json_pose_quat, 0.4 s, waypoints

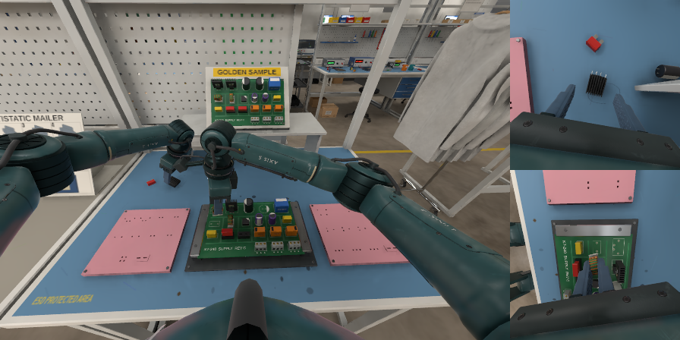R 419 91 104, -6 14 -99, 97 23 -3, 11. L 625 295 55, 14 41 -90, 95 -32 -1, 68. Base. Camera 115 -2 479, 78 -2 -63, -3 -100 0
{"right": {"position": [0.419, 0.091, 0.104], "rotation": [0.069, -0.620, -0.781, -0.035], "gripper": 0.011}, "left": {"position": [0.625, 0.295, 0.055], "rotation": [0.132, -0.793, -0.567, -0.180], "gripper": 0.068}, "base": [0.000, 0.000, 0.000]}

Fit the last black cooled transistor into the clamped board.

{"right": {"position": [0.420, 0.111, 0.080], "rotation": [0.001, -0.705, -0.709, -0.001], "gripper": 0.000}, "left": {"position": [0.632, 0.303, 0.049], "rotation": [0.139, -0.794, -0.558, -0.198]}}
